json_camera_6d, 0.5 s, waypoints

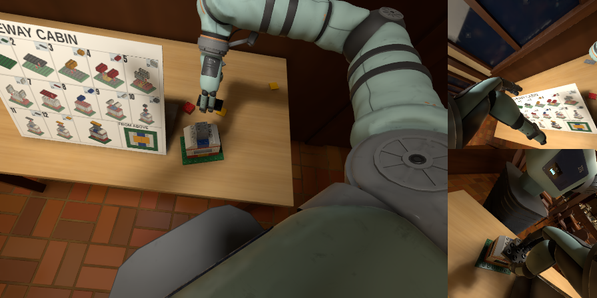R -33 -117 488, -11 40 91, -22 88 -42, 27, tips 12 19 104, 18 58 105, 3 58 105. L -194 -196 165, -11 41 91, 49 82 -31, 81, tips 13 10 103, 18 -89 104, 3 -90 105. Base. Head -30 55. Camera 1269, 11 -41 -91
{"right": {"position": [-0.033, -0.117, 0.488], "rotation": [0.971, 0.241, 0.006, -0.216, 0.884, -0.415], "gripper": 0.027, "thumb": [0.012, 0.019, 0.104], "index": [0.018, 0.058, 0.105], "middle": [0.003, 0.058, 0.105]}, "left": {"position": [-0.194, -0.196, 0.165], "rotation": [0.865, -0.410, 0.289, 0.490, 0.816, -0.308], "gripper": 0.081, "thumb": [0.013, 0.010, 0.103], "index": [0.018, -0.089, 0.104], "middle": [0.003, -0.090, 0.105]}, "base": [0.000, 0.000, 0.000], "head": [-0.524, 0.960]}

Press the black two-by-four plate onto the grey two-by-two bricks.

{"right": {"position": [-0.043, -0.078, 0.474], "rotation": [0.989, -0.059, 0.137, 0.109, 0.914, -0.391], "gripper": 0.012, "thumb": [0.013, 0.033, 0.101], "index": [0.017, 0.048, 0.103], "middle": [0.003, 0.053, 0.103]}, "left": {"position": [-0.194, -0.196, 0.166], "rotation": [0.865, -0.411, 0.287, 0.489, 0.816, -0.308], "gripper": 0.081, "thumb": [0.013, 0.010, 0.103], "index": [0.018, -0.089, 0.104], "middle": [0.003, -0.090, 0.105]}, "base": [0.000, 0.000, 0.000], "head": [-0.522, 0.959]}
